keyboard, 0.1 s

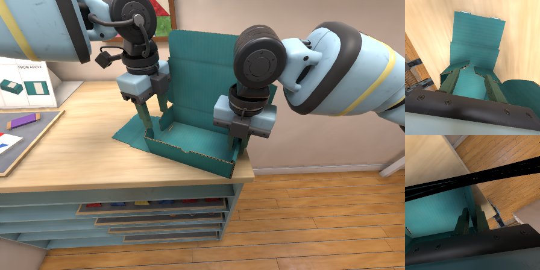R 82 295 246, 1 100 0, 94 -1 -35, 17. L -120 258 322, 0 100 0, 42 0 91, 58. Base. Head -3 46. Camera 1181, 0 72 70, 100 0 0

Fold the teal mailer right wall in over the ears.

R> d1 x5
